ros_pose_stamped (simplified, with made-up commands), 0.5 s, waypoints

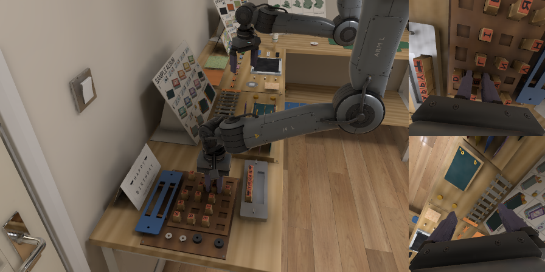R 340 -272 210, 0 0 -100, 71 71 0, 94. L 366 256 32, 0 0 -100, 100 -1 0, 24. Base. Camera 238 953 735, 18 -79 -58, -98 -20 -2
right_pose: {position: {x: 0.3404, y: -0.2718, z: 0.2097}, orientation: {x: 0.381, y: 0.924, z: -0.001, w: 0.001}}
right_gripper: {position: 0.0940}
left_pose: {position: {x: 0.3663, y: 0.2564, z: 0.0325}, orientation: {x: 0.709, y: 0.705, z: 0.000, w: 0.002}}
left_gripper: {position: 0.0239}
base: {forward: 0.0000, left: 0.0000, turn_left: 0.000}

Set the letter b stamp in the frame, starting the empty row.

right_pose: {position: {x: 0.3405, y: -0.2721, z: 0.2098}, orientation: {x: 0.381, y: 0.924, z: -0.001, w: 0.001}}
left_pose: {position: {x: 0.3664, y: 0.2564, z: 0.0405}, orientation: {x: 0.709, y: 0.705, z: 0.000, w: 0.002}}
left_gripper: {position: 0.0000}
base: {forward: 0.0001, left: 0.0000, turn_left: 0.000}
